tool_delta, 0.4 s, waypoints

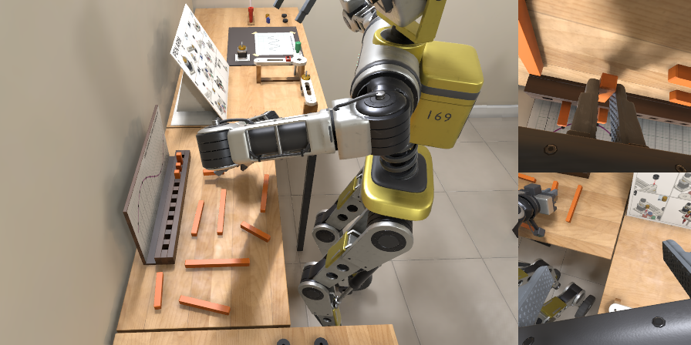R 85 392 1082, -51 82 -27, -47 -1 88, 110. L -115 731 782, -70 71 -6, 8 -1 -100, 13. Base. Camera 769, 0 69 72, 100 0 0

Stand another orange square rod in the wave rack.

L457508464500499549487 B500500500
